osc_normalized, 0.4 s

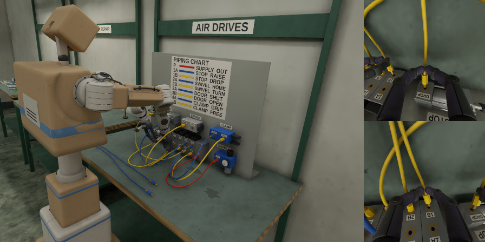R 535 -94 36, 34 13 -93, 2 99 14, 0, tips 0 -8 146, 0 9 147. L 531 35 54, 34 -26 -90, 4 97 -26, 0, tips 0 10 147, 0 -6 147. Base. Camera -341 -999 631, 70 64 -31, 69 -72 6

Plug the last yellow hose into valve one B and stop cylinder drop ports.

[0.065, -0.004, -0.003, 0.000, 0.000, 0.000, 1.00, 0.000, 0.000, 0.000, 0.000, 0.000, 0.000, 0.066, -0.002, -0.008, 0.000, 0.000, 0.000, 0.99, 0.000, 0.000, 0.000, 0.000, 0.000, 0.000, 0.000, 0.000, 0.000]
